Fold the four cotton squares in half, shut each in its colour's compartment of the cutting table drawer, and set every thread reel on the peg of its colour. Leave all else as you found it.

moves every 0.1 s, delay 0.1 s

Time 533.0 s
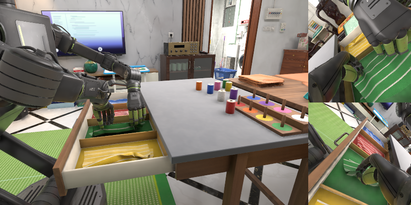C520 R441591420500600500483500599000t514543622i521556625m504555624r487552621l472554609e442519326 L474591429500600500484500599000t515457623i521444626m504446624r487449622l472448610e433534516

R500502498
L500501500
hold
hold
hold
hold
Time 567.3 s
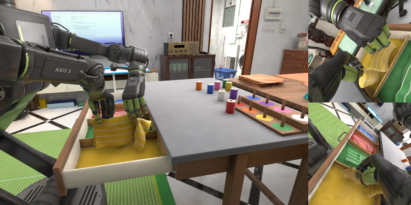C520 R449571392500600499492501600000t516542622i521557625m504556624r488553622l472555609e423502302 L480568397514599502526495596000t516458622i521444625m504445624r487448622l472446609e451520485

R504499480 L504499480
R503498479 L504500479500500499500
R503497479 L504500479500501499500e503493476
R503497480 L503500479
R504498480e488494493 L503499480
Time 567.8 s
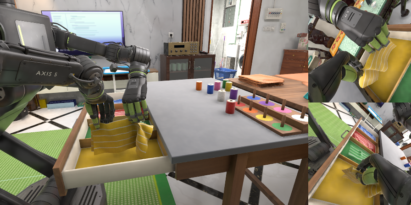C520 R451569380500600500491500600000t516542622i521557625m504556624r488553622l472555609e415502296 L482567385514599502528494596000t516458622i521444625m504445624r487448622l472446609e452518472

R505498480 L504499480e500491475
R506499480 L506499480e501487473
R507501481 L509500480e499490471
R509501481 L510500481500500499500
R509501482 L509500482
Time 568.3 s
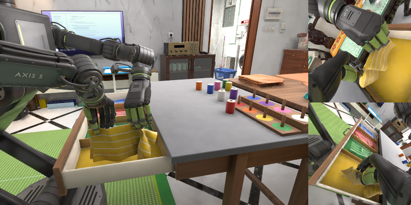C520 R455569368500600500491500600000t516542622i521557625m504556624r488553622l472555609e409500294 L486567373514599502528494596000t516458622i521444625m504445624r487448622l472446609e451514457

R507501484 L507500485
R505500486 L506501487
R504500490 L505501491
R503500494 L503501493
R502500498
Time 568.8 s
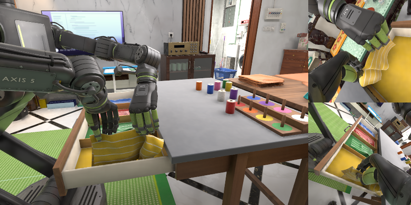C520 R458569360500600500491500600000t516542622i521557625m504556624r488553622l472555609e408501293 L490567365514599502528494596000t516458622i521444625m504445624r487448622l472446609e448512445

hold
hold
hold
R499501501500499500500
hold
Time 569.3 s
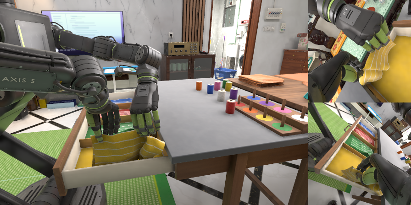C520 R459568360500600500491500600000t516542622i521557625m504556624r488553622l472555609e408501293 L491567365514599502528494596000t516458622i521444625m504445624r487448622l472446609e447512445

hold
hold
hold
hold
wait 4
R498501500 L499502501
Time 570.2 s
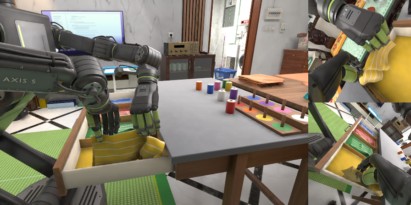C520 R459569360500600500490500600000t516542622i521557625m504556624r488553622l472555609e408501293 L491567365514599502528494596000t516458622i521444625m504445624r487448622l472446609e447512445

L499504500
R498501501 L497506500
R497501501 L496507501
R496501501 L495509502
R494501500 L493510501500500501500
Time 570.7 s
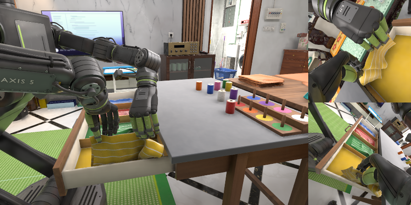C520 R458569360500600500490500600000t516542622i521557625m504556624r488553622l472555609e407501293 L490570365514599502528494596000t516458622i521444625m504445624r487448622l472446609e447514445

R492501500 L491508500
R491501499 L490506499
R490502499 L489504500
R488502500 L488503501
R488501499 L488503501
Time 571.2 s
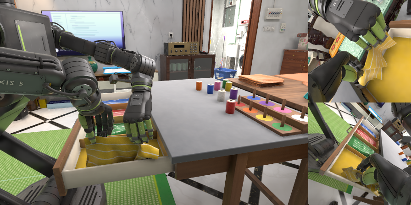C520 R453569359500600500490500600000t516542622i521557625m504556624r488553622l472555609e403501291 L484573364514599502528494596000t516458622i521444625m504445624r487448622l472446609e448517449

R488500498 L488503501
R488500498 L487503500
R487500499 L487503500e502498505
R489501500 L489503500
R490501500 L491502500
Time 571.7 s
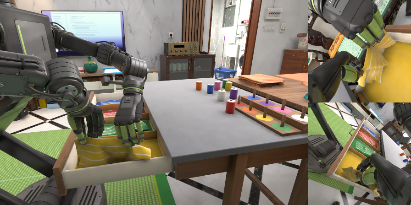C520 R447569358500600500491500600000t516542622i521557625m504556624r488553622l472555609e398500289 L478575364514599502528494596000t516458622i521444625m504445624r487448622l472446609e449518452

R493501500 L493502500
R496501500 L495501500
hold
R498500501
hold
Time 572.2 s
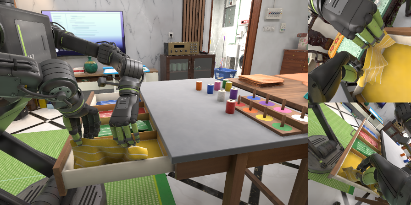C520 R445570358500600500491500600000t516542622i521557625m504556624r488553622l472555609e396500289 L476575364513599502528494596000t516458622i521444625m504445624r487448622l472446609e449518453

hold
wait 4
R499502503 L499501503
R499503505 L499501504500499500500
R498503507500500499500 L499502506500498500500
R498504509 L498503508499498500500
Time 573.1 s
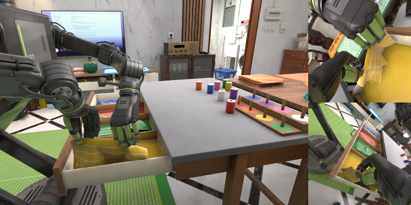C520 R444570359500600500490500600000t516542622i521557625m504556624r488553622l472555609e397500289 L476576365513599503526494596000t516458622i521444625m504445624r487448622l472446609e449519455

R497505512 L498504511499497501500
R497505514 L498504513499496501500
R497506514 L498504514499496501500
R496507513 L497505513500497501500
R496509513 L497507512500497501500
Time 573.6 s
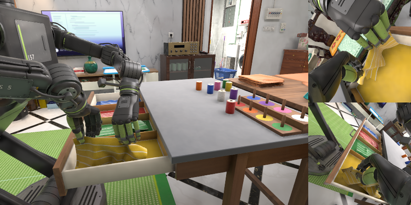C520 R443573366500600500491500600000t516542622i521557625m504556624r488553622l472555609e401502290 L475578371512599502520496598000t516458622i521444625m504445624r487448622l472446609e450521463

R497510512 L497508512499496501500
R497510512 L498509512499496501500
R496510512e509500503 L498510511499497501500
R497510511 L498511510500497501500e501502509
R498510511 L498511510500497501500e500500508
